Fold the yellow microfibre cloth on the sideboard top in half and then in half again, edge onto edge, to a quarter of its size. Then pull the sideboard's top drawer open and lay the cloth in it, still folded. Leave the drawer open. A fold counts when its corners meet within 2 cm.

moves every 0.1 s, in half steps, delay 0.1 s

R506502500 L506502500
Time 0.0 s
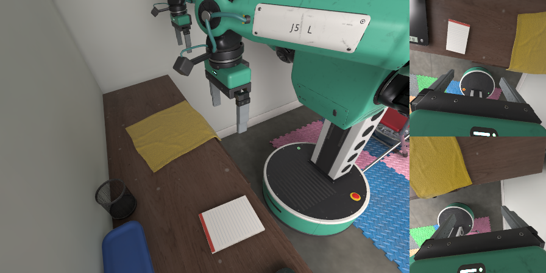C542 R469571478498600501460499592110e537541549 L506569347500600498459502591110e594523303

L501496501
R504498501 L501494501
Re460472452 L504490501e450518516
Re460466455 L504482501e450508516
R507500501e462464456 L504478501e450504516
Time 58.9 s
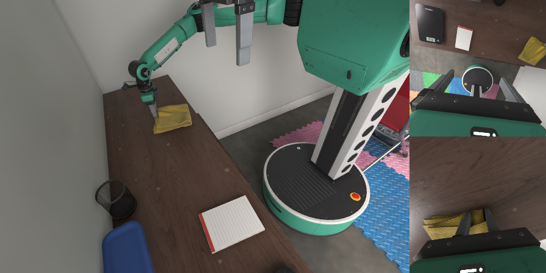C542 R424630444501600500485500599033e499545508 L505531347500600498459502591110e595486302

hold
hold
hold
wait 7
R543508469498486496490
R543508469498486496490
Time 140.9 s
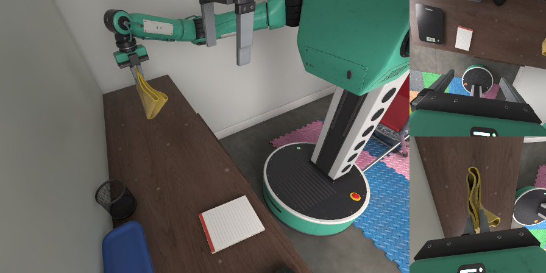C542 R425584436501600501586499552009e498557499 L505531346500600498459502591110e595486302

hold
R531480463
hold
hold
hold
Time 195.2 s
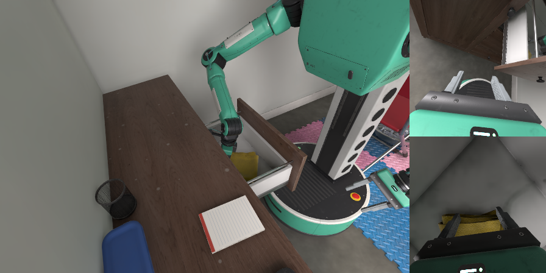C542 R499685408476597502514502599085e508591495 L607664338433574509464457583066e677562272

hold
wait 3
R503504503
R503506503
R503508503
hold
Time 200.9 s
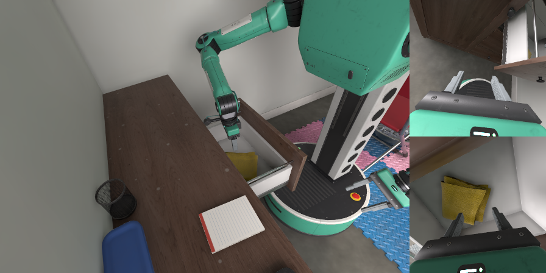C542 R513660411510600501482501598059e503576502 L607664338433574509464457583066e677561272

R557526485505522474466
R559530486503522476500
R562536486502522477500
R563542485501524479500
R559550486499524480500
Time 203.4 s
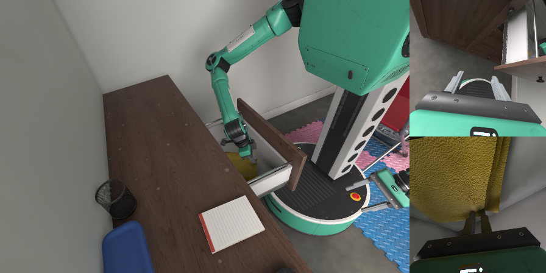C542 R537684404541591494514500599013e512598496 L607664338433574509464457583066e677562272

R503504503
R503506503
hold
hold
hold
hold
R503506503
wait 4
R502506504
hold
hold
hold
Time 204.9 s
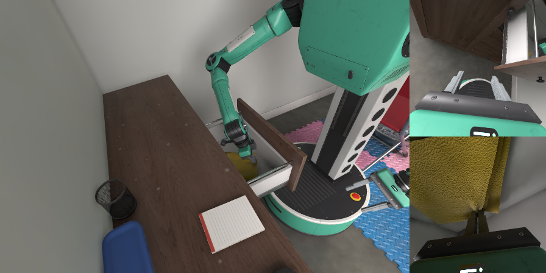C542 R537684404541591494514500599005e512598496 L608664338433574509464457583066e677562272

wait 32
R502498504
R500486506
R498474509
R498466511
R496466519
R497472524
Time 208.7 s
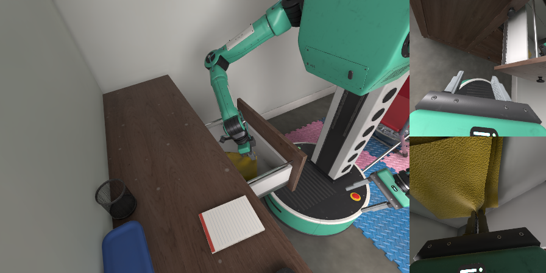C542 R536679405540591494514500599005e511595498 L607664338433574509464457583066e677562272

R500486527
R502500527
R504510523
R501516517
hold
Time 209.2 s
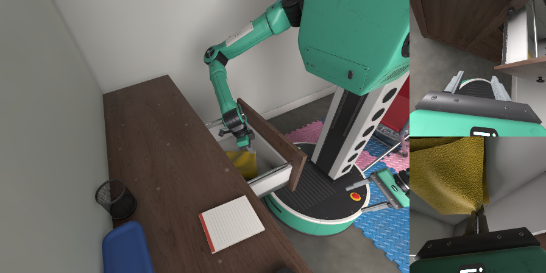C542 R536675410541591494514500599005e511592504 L608664338433574509464457583066e677561272

R500506506500500500500
hold
hold
R503514503
R503524503
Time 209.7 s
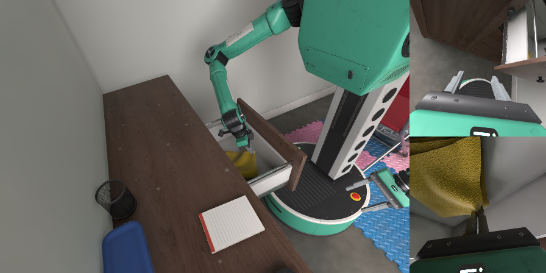C542 R535677412541591494514500599005e511593505 L607664338433574509464457583066e677561272

R503526503
R503524503
R503516503
hold
hold
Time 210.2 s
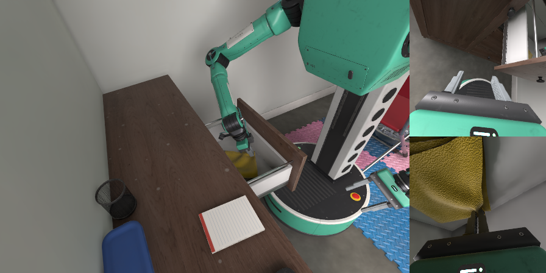C542 R536682411541591494514500599005e512595504 L607664338433574509464457583066e677562272

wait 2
R502502504501500501523
hold
R503504503
hold
R502502504
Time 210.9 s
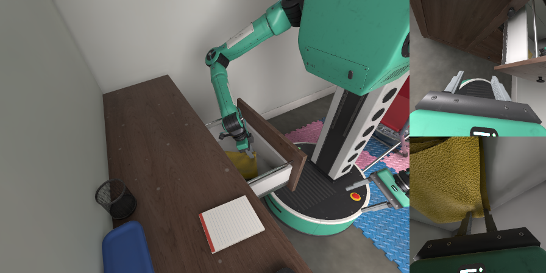C542 R536682412541591494514500599028e512595504 L607664338433574509464457583066e677562272

R502500507
R503498508
R503494511
R500480511
R499462510
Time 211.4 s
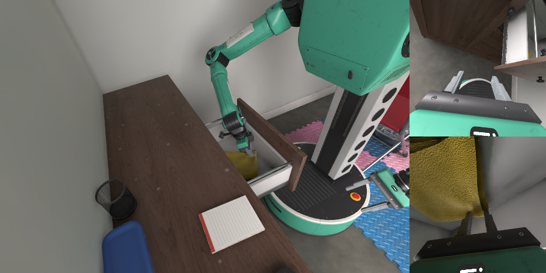C542 R536681413541591494514500599028e512594505 L607664338433574509464457583066e677562272

R489454506499494504500
R470460505500488511500
R453462503502480518500
R445460504501476523500
R442458501501476525500
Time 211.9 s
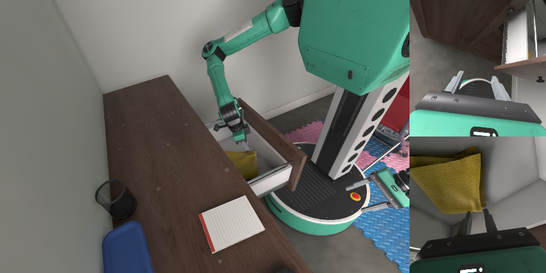C542 R528668414532595498504501600028e509587506 L607664338433574509464457583066e677562272

R442464501500476527500
R448470498498476526500
R449474496497478527500
R454478493497480524500
R469484496498484520500
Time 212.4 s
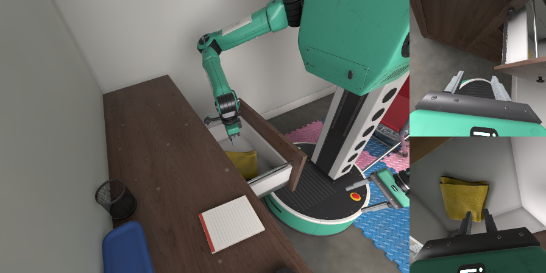C542 R512659413509600500483501598028e504578505 L607664338433574509464457583066e677562272

R482492499499490513500
R493498502
hold
hold
hold
R503482506500500500540
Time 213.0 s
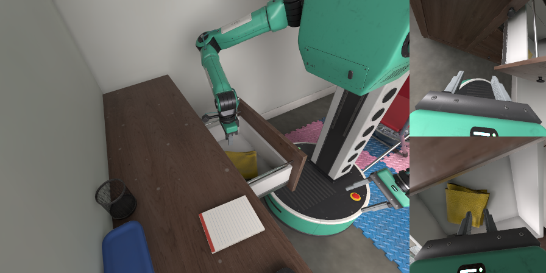C542 R508657412502600500477500597028e503575505 L607664338433574509464457583066e677562272

R505458513500500503540e491480486
R505434518500500503540
R505422521501500501532
R504418525
R504420531500500500500
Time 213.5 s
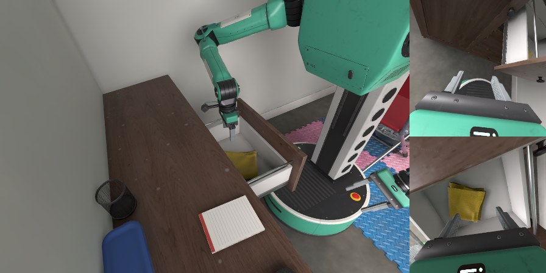C542 R509644415500600500477500597090e502568509 L607664338433574509464457583066e677561272

R503420538
R502422542501502501500
R502426548501502501500
R501430552500502500500
R501432555500502500500
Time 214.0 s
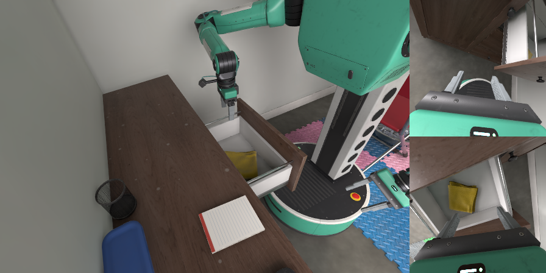C542 R509622425499600500478500597090e505557521 L607664338433574509464457583066e677561272

R499434554503504500500
R500446544
R501462531e499482501
R501480517
hold
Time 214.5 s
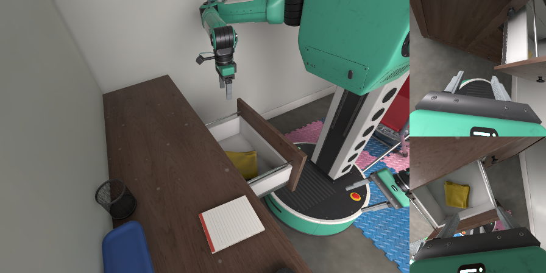C542 R509606437500600500479500598090e511549533 L607664338433574509464457583066e677562272

R503500503500500500500
R503502500
hold
R503502500
hold
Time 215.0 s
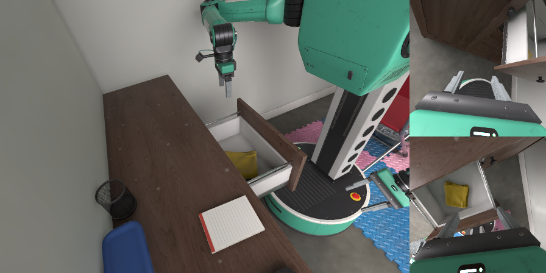C542 R508605438500600500480500598090e511548534 L607664338433574509464457583066e677562272

R503500500
hold
hold
hold
hold
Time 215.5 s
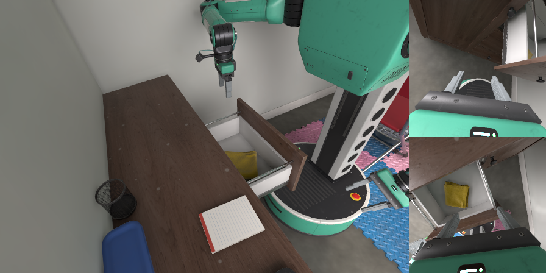C542 R508605438500600500480500598090e511548534 L607664338433574509464457583066e677562272

hold
hold
hold
hold
hold
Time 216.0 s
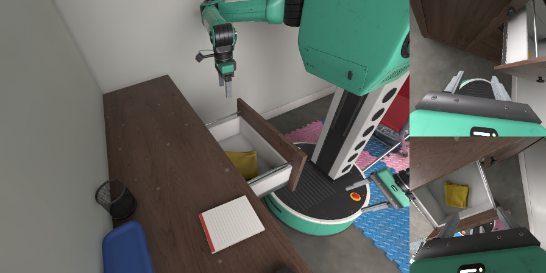C542 R508605438500600500480500598090e511548534 L607664338433574509464457583066e677562272

done
